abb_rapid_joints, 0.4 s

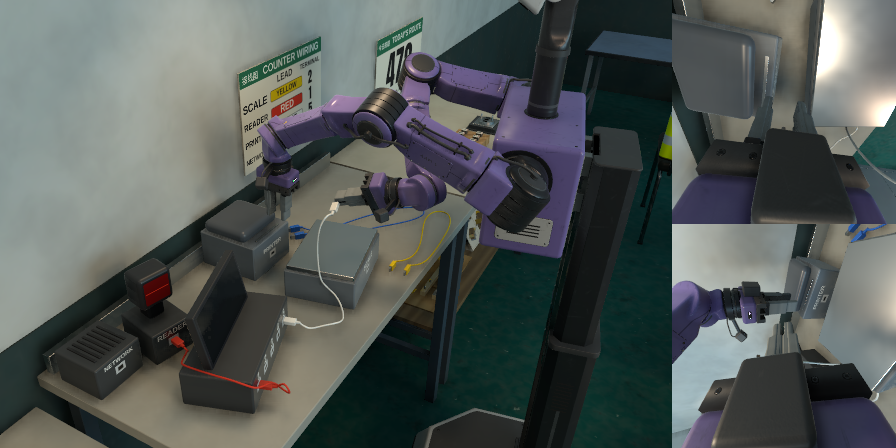R joints 105 -4 65 113 -99 -130 -114, 461 68 247, 95 -7 -30, -31 -30 -90, 3. L joints 118 -4 26 60 -3 -68 -56, 625 67 178, 4 -6 -100, -98 20 -5, 32. Torso joints 845. Base. Camera 57 1349 992, 26 -81 -52, -95 -32 1
T_ROB_R: MoveAbsJ [104.8,-4.3,65.3,113.2,-98.6,-130.5,-114.3], vmax, fine, tool0;
T_ROB_R: g_MoveTo 3.4;
T_ROB_L: MoveAbsJ [117.5,-4.2,25.8,59.8,-3.0,-68.3,-56.4], vmax, fine, tool0;
T_ROB_L: g_MoveTo 32.0;
Set_torso [844.8];
Set_base [0.0,0.0,0.0];

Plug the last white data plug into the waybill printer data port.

T_ROB_R: MoveAbsJ [98.9,-3.0,54.0,102.7,-103.7,-134.6,-97.7], vmax, fine, tool0;
T_ROB_R: g_MoveTo 0.0;
T_ROB_L: MoveAbsJ [120.3,3.4,35.0,63.1,8.7,-82.0,-58.3], vmax, fine, tool0;
Set_torso [845.7];
Set_base [0.1,0.0,0.0];
